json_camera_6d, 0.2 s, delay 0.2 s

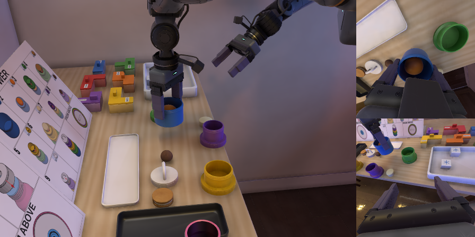R 155 -173 1168, -71 70 1, -43 -44 79, 94. L -27 -31 965, 3 86 50, 52 -44 73, 80. Base. Camera 557, -3 -86 -50
{"right": {"position": [0.155, -0.173, 1.168], "rotation": [-0.554, -0.560, -0.616, -0.428, -0.443, 0.788], "gripper": 0.094}, "left": {"position": [-0.027, -0.031, 0.965], "rotation": [-0.852, -0.241, 0.464, 0.522, -0.443, 0.729], "gripper": 0.080}, "base": [0.000, 0.000, 0.000]}

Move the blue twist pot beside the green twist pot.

{"right": {"position": [0.154, -0.141, 1.168], "rotation": [-0.447, -0.684, -0.576, -0.346, -0.462, 0.817], "gripper": 0.094}, "left": {"position": [0.009, -0.079, 1.013], "rotation": [-0.852, -0.240, 0.466, 0.523, -0.441, 0.730], "gripper": 0.077}, "base": [0.000, 0.000, 0.000]}
